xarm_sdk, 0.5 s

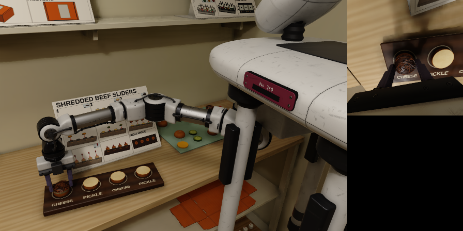R 443 633 52, -1 1 -100, 14 -99 -1, 54. Base. Camera -354 518 673, 84 -32 -43, -35 -94 2
arm.set_servo_cartesian([443.0, 633.1, 52.5, -179.6, 0.3, 7.9])
arm.set_gripper_position(418)
base.move(0.0, 0.0, 0.0)

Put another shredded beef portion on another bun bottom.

arm.set_servo_cartesian([442.6, 632.1, 60.6, -179.6, 0.3, 7.9])
arm.set_gripper_position(514)
